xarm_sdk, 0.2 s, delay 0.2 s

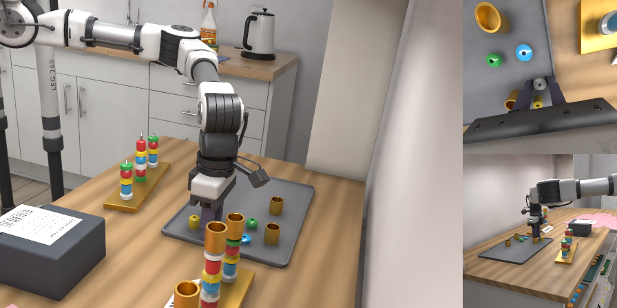R 802 -24 19, 0 1 -100, 22 -97 -1, 32. Base. Camera 1141 -587 436, -45 81 -37, 85 52 9
arm.set_servo_cartesian([802.1, -23.6, 19.1, -179.7, -0.2, 12.9])
arm.set_gripper_position(245)
base.move(0.0, 0.0, 0.0)

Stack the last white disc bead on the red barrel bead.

arm.set_servo_cartesian([802.2, -23.3, 19.0, -179.7, -0.2, 13.0])
arm.set_gripper_position(168)
base.move(-0.2, 0.1, 0.0)
